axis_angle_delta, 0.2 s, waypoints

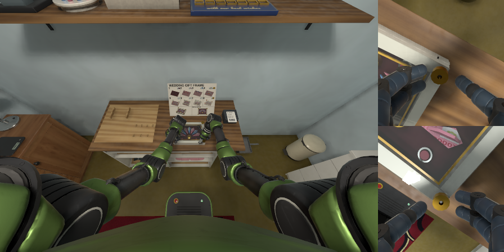R 559 -121 878, 5 -3 -100, 70 -71 5, 37, tips 0 -27 146, 12 27 146, -12 27 146. L 561 119 877, 3 -4 -100, -37 93 -5, 38, tips 0 28 145, 12 -27 146, -12 -27 147. Base. Head 0 57. Camera 129 -1 1786, 53 0 -85, 0 -100 0

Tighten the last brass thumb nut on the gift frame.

right position: -0.1 -0.2 0.0; rotation: -0.02 -0.02 1.00 60.5; gripper: 3.7; thumb: 0.0 0.0 0.0; index: 0.0 0.0 0.0; middle: 0.0 0.0 0.0
left position: -0.2 0.0 0.0; rotation: -0.02 -0.01 1.00 60.4; gripper: 3.8; thumb: 0.0 0.1 0.0; index: 0.0 0.0 0.0; middle: 0.0 -0.1 0.0
